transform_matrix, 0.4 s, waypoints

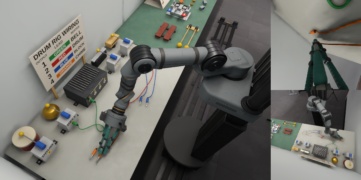R 444 558 44, -4 81 -59, 3 -59 -81, 17. Base. Camera 220 772 980, 22 -53 -82, -89 -46 7
matrix: 0.999 0.032 -0.036 0.444 0.048 -0.587 0.809 0.558 0.005 -0.809 -0.587 0.044; gripper: 0.017
base: 0.000 0.000 0.000

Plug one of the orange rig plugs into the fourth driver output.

matrix: 0.986 -0.090 0.141 0.456 -0.167 -0.574 0.801 0.511 0.008 -0.814 -0.581 0.075; gripper: 0.001
